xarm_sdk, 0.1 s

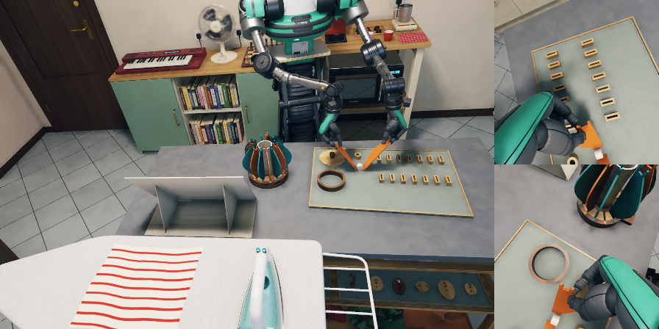R 557 41 918, 38 47 -80, -16 -82 -55, 0, tips 16 40 124, 16 55 125, 7 45 63, -10 43 56, -22 41 51. L 590 221 922, 17 -55 -82, -6 -83 55, 0, tips 16 -40 124, 17 -54 125, 6 -45 62, -10 -43 56, -22 -42 51. Base. Camera 1625 -304 1764, -77 -2 -63, 8 99 -13
right.set_servo_cartesian([557.1, 40.9, 917.7, -145.2, -13.8, -20.6])
right.set_gripper_position(0)
right.move_thumb(15.7, 40.4, 123.5)
right.move_index(16.3, 54.7, 125.0)
right.move_middle(6.6, 45.0, 63.0)
right.move_ring(-10.1, 43.3, 55.7)
right.move_little(-21.9, 41.4, 51.3)
left.set_servo_cartesian([590.3, 221.3, 921.7, 145.9, -10.1, 2.8])
left.set_gripper_position(0)
left.move_thumb(16.0, -40.0, 124.1)
left.move_index(16.8, -54.0, 125.2)
left.move_middle(6.4, -44.9, 62.4)
left.move_ring(-10.3, -43.3, 56.0)
left.move_little(-22.0, -41.9, 50.8)
base.move(0.0, 0.0, 0.0)

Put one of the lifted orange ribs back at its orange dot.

right.set_servo_cartesian([556.0, 39.6, 917.6, -146.7, -14.1, -20.3])
right.move_thumb(17.7, 49.8, 120.8)
right.move_index(17.3, 46.7, 121.4)
right.move_ring(-10.3, 43.6, 55.4)
right.move_little(-21.5, 41.4, 51.4)
left.set_servo_cartesian([590.5, 221.6, 921.9, 147.7, -10.7, 2.4])
left.move_thumb(16.9, -52.0, 120.1)
left.move_index(17.5, -44.1, 121.8)
left.move_ring(-10.6, -42.8, 55.6)
left.move_little(-21.6, -41.8, 50.7)
